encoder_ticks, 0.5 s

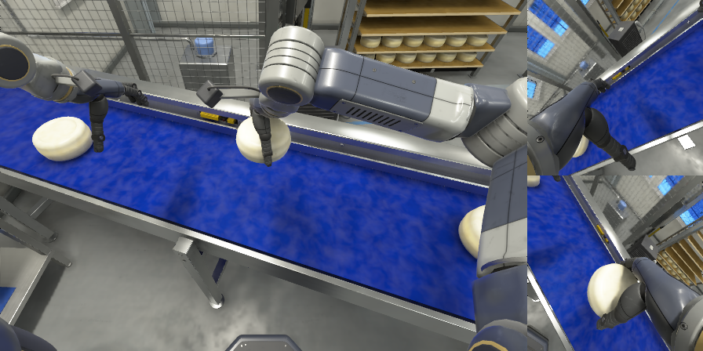R joints 19 95 -78 98 64 -88 66, 495 2 336, -4 -1 -100, 98 18 -4, 96, tips 16 -13 122, 22 112 121, 4 108 125, -13 103 123, -28 102 104. L joints 67 91 -75 93 86 -68 9, 537 302 337, 0 0 -100, -96 29 0, 96, tips 16 30 112, 21 -123 112, 4 -124 113, -12 -125 110, -29 -120 90. Torso joints 650. Base. Head 0 52. Camera 110 1 704, 62 0 -79, 0 -100 0
2264,3125,1166,3158,2775,1046,2801,96,16,-13,122,22,112,121,4,108,125,-13,103,123,-28,102,104,2815,3081,1195,3109,3022,1271,2155,96,16,30,112,21,-123,112,4,-124,113,-12,-125,110,-29,-120,90,650,0,0,2048,2047,2634

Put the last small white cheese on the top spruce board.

2263,3127,1167,3156,2777,1045,2801,93,12,5,124,20,85,127,4,93,127,-11,95,124,-28,102,104,2816,3080,1194,3108,3022,1272,2154,96,16,30,112,21,-123,112,4,-124,113,-12,-125,110,-29,-120,89,650,12,50,2098,2049,2635
